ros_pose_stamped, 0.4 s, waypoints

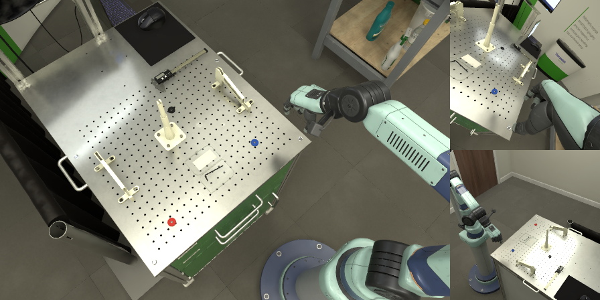R 446 -85 147, 0 0 -100, 100 0 0, 38, tips 15 10 126, 15 82 127, 6 44 73, -10 40 64, -21 39 58. Camera 246 349 914, 31 -27 -91, -66 -76 1
pose: {position: {x: 0.4462, y: -0.0854, z: 0.1474}, orientation: {x: -0.707, y: -0.707, z: 0.001, w: 0.001}}
gripper: {position: 0.0380}
thumb: {thumb_x: 0.0151, thumb_y: 0.0097, thumb_z: 0.1264}
index: {index_x: 0.0154, index_y: 0.0819, index_z: 0.1274}
middle: {middle_x: 0.0062, middle_y: 0.0436, middle_z: 0.0726}
ring: {ring_x: -0.0098, ring_y: 0.0403, ring_z: 0.0644}
little: {little_x: -0.0213, little_y: 0.0391, little_z: 0.0584}

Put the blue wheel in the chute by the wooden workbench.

pose: {position: {x: 0.4745, y: -0.0566, z: 0.0978}, orientation: {x: -0.707, y: -0.707, z: 0.000, w: 0.000}}
gripper: {position: 0.0471}
thumb: {thumb_x: 0.0152, thumb_y: 0.0047, thumb_z: 0.1228}
index: {index_x: 0.0154, index_y: 0.0888, index_z: 0.1234}
middle: {middle_x: 0.0061, middle_y: 0.0436, middle_z: 0.0750}
ring: {ring_x: -0.0095, ring_y: 0.0402, ring_z: 0.0665}
little: {little_x: -0.0209, little_y: 0.0390, little_z: 0.0602}
